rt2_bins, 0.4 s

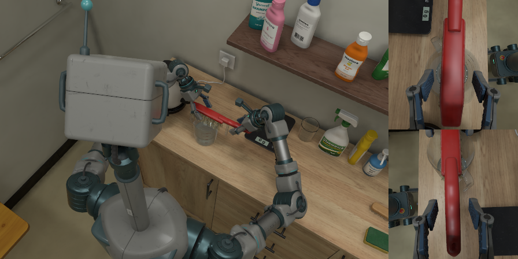R 571 -88 203, 9 55 -83, 99 -14 1, 53. L 590 66 191, -9 -56 -82, -99 14 1, 65. Base. Camera -232 -259 1400, 50 22 -84, 42 -91 1

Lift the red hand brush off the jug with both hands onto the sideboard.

0 128 129 126 128 128 128 115 128 127 126 128 127 128 81 128 128 128
